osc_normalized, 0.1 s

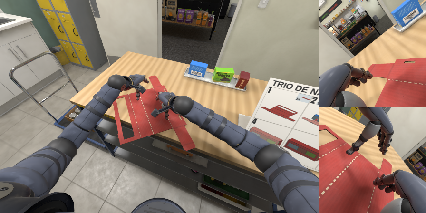R 569 76 940, 20 13 -97, 81 53 24, 96, tips 15 -12 123, 21 106 124, 4 106 125, -13 107 122, -28 104 102. L 666 207 958, 28 -7 -96, -93 22 -29, 96, tips 16 13 123, 21 -106 124, 4 -106 125, -13 -107 122, -28 -104 102. Base. Head 10 49. Camera 127 13 1462, 65 11 -75, 17 -99 0

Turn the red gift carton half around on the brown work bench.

[-0.011, 0.002, -0.018, 0.000, 0.000, 0.000, -1.00, 0.000, 0.000, 0.000, 0.000, 0.000, 0.000, 0.000, 0.000, 0.000, 0.000, 0.000, 0.000, 0.000, 0.000, 0.000, 0.136, -0.107, 0.012, -0.010, -0.025, -0.008, -1.00, 0.000, 0.000, 0.000, 0.000, 0.000, 0.000, 0.000, 0.000, 0.000, 0.000, 0.000, 0.000, 0.000, 0.000, 0.000, 0.000, 0.000, 0.000, 0.000, 0.000]
